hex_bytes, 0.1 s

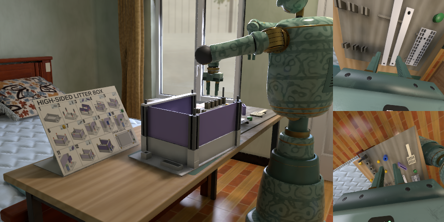R 576 131 2083, 0 100 0, 64 0 -77, 24. L 268 313 1749, 0 100 -1, 78 0 -63, 43. Base. Camera 1265, 0 23 97, 100 0 0

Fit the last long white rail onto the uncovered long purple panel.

800800800800800800C7A8797F38E37F880C7FF9BA800800800
